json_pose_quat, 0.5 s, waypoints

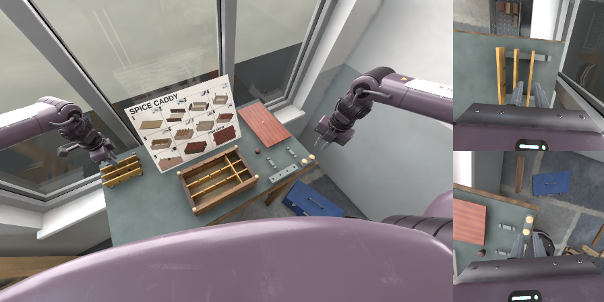R 435 -440 150, 0 0 -100, -77 -64 0, 17. L 528 405 91, 0 0 -100, 94 35 0, 22. Base. Camera 125 -11 711, 52 -8 -85, -15 -99 0
{"right": {"position": [0.435, -0.440, 0.150], "rotation": [0.001, -0.906, 0.423, 0.003], "gripper": 0.017}, "left": {"position": [0.528, 0.405, 0.091], "rotation": [0.002, -0.570, -0.822, 0.001], "gripper": 0.022}, "base": [0.000, 0.000, 0.000]}

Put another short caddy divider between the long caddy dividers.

{"right": {"position": [0.434, -0.441, 0.150]}, "left": {"position": [0.532, 0.402, 0.048], "rotation": [0.000, -0.571, -0.821, -0.001]}}
